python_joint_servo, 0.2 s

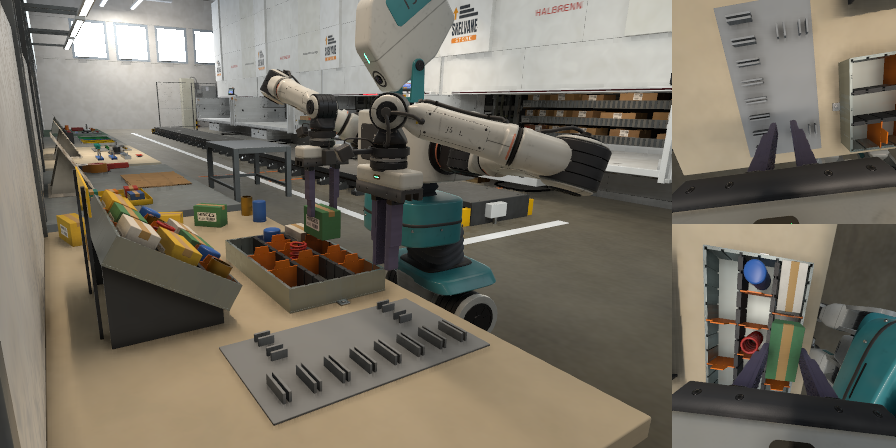R joints 120 18 -98 120 -64 78 0, 294 -23 990, 0 0 -100, -99 -12 0, 53. L joints 100 83 -82 123 101 -104 -132, 337 372 987, 0 0 -100, 12 -99 0, 24. Torso joints 331. Base. Camera 747 1058 1259, -40 -88 -25, -91 41 1
right.servo_j([2.094, 0.316, -1.711, 2.093, -1.119, 1.359, 0.003])
right.gripper.move(0.053)
left.servo_j([1.745, 1.452, -1.431, 2.140, 1.760, -1.821, -2.308])
left.gripper.move(0.024)
torso.move(0.331)
base.move(0.000, 0.000, 0.000)

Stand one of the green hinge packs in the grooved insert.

right.servo_j([2.089, 0.314, -1.715, 2.093, -1.126, 1.355, 0.004])
right.gripper.move(0.044)
